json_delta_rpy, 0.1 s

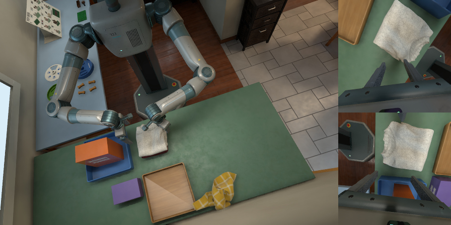R 589 -165 177, 1 0 -100, 100 0 1, 120. L 612 51 157, -1 0 -100, -78 -63 0, 65. Base. Camera 1002 174 1244, -40 -5 -91, 23 96 -16

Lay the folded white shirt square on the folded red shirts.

{"right": {"position": {"x": 0.2, "y": -1.4, "z": 0.8}}, "left": {"position": {"x": 1.6, "y": 0.0, "z": -1.0}, "rotation": {"roll": 0.0, "pitch": -0.2, "yaw": 3.5}, "grip": 0.49}}
